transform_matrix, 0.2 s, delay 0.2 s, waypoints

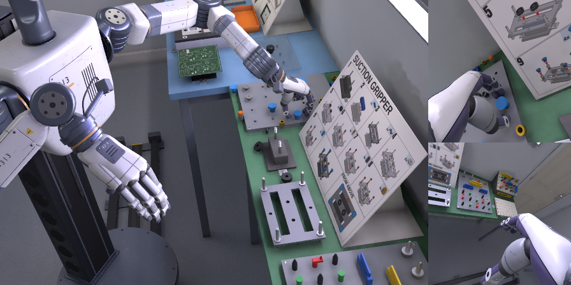R 478 -262 1129, 0 0 -100, 100 0 0, 96, tips 15 -12 123, 21 106 124, 4 106 125, -13 107 122, -28 104 102. L 544 415 854, 1 1 -100, -76 -65 -1, 40, tips 14 -19 124, 24 -75 125, 6 -75 125, -10 -40 66, -22 -40 59. Base. Camera 934 -709 1754, -40 65 -64, 89 45 -10
right matrix: 0.000 1.000 0.000 0.478 1.000 0.000 0.000 -0.262 0.000 0.000 -1.000 1.129; gripper: 0.096; thumb: 0.015 -0.012 0.123; index: 0.021 0.106 0.124; middle: 0.004 0.106 0.125; ring: -0.013 0.107 0.122; little: -0.028 0.104 0.102
left matrix: 0.647 -0.763 0.006 0.544 -0.763 -0.647 0.006 0.415 -0.001 -0.008 -1.000 0.854; gripper: 0.040; thumb: 0.014 -0.019 0.124; index: 0.024 -0.075 0.125; middle: 0.006 -0.075 0.125; ring: -0.010 -0.040 0.066; little: -0.022 -0.040 0.059
base: 0.000 0.000 0.000

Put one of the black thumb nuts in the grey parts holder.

right matrix: 0.000 1.000 0.000 0.478 1.000 0.000 0.000 -0.263 0.000 0.000 -1.000 1.129
left matrix: 0.497 -0.867 0.027 0.527 -0.865 -0.493 0.089 0.403 -0.064 -0.068 -0.996 0.889; gripper: 0.041; thumb: 0.015 -0.020 0.124; little: -0.021 -0.039 0.060
